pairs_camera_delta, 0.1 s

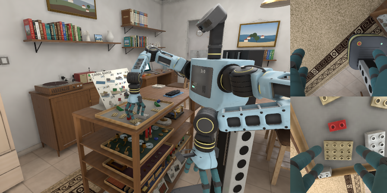R -58 108 972, 2 96 27, 70 -21 69, 57, tips 19 -36 131, 19 37 131, -19 37 131, -19 -37 131. L 182 283 534, 2 96 27, -20 -26 94, 112, tips 19 66 131, 19 -66 131, -19 -66 131, -19 66 131. Base. Camera 421, -2 -96 -27

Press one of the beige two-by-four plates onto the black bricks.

R: position x=+0 y=-2 z=+0 rotation rx=+0.0 ry=+0.0 rz=-0.1 grip=+1 thumb thumb_x=+0 thumb_y=+0 thumb_z=+0 index index_x=+0 index_y=+0 index_z=+0 middle middle_x=+0 middle_y=+0 middle_z=+0 ring ring_x=+0 ring_y=+0 ring_z=+0 | L: position x=+0 y=+0 z=+0 | base forward=+0 left=+0 turn_left=+0.0
